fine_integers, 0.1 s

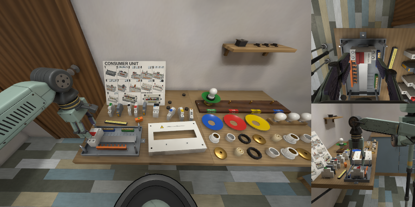R 516 304 118, 1 0 -100, 100 -1 1, 61. Base. Head 0 42. Camera 240 0 517, 74 0 -67, 0 -100 0
51613,30376,11763,22334,22029,59,6067,0,0,0,13,7337

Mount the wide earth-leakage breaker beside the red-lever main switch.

51609,30377,11784,22326,22035,61,5804,-10,-8,1,5,7336
